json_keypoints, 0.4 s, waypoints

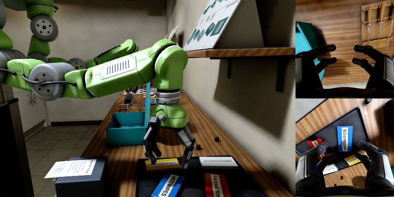R 604 -311 99, 0 0 -100, -90 43 0, 65, tips 19 -46 147, 18 35 146, -18 35 146, -18 -36 146. L 466 351 156, 0 0 -100, 16 99 0, 39, tips 19 28 130, 18 -28 131, -18 -28 131, -18 27 131. Base. Camera 554 -778 361, 0 98 -21, 100 -1 -3
{"right": {"points": [603.6, -310.9, 219.0, 642.4, -329.3, 99.2, 565.7, -292.8, 98.9], "thumb": [18.5, -45.6, 147.2], "index": [18.4, 35.4, 146.2], "middle": [-18.4, 35.4, 146.2], "ring": [-18.4, -35.6, 146.1]}, "left": {"points": [466.1, 350.5, 275.7, 471.0, 380.3, 155.8, 461.4, 321.7, 155.5], "thumb": [18.5, 27.8, 130.5], "index": [18.4, -27.6, 130.9], "middle": [-18.4, -27.9, 130.6], "ring": [-18.4, 27.4, 130.6]}, "base": [0.0, 0.0, 0.000]}

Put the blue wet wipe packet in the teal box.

{"right": {"points": [606.7, -310.6, 140.2, 649.1, -331.8, 20.3, 564.5, -290.0, 20.1], "thumb": [18.5, -44.6, 145.9], "index": [18.4, 45.4, 146.4], "middle": [-18.4, 44.3, 146.4], "ring": [-18.4, -44.5, 146.3]}, "left": {"points": [466.8, 350.3, 275.4, 471.7, 380.3, 155.6, 462.0, 321.4, 155.3], "thumb": [18.5, 28.0, 130.5], "index": [18.4, -27.7, 130.9], "middle": [-18.4, -27.6, 130.6], "ring": [-18.4, 27.5, 130.5]}, "base": [0.1, -0.2, 0.000]}
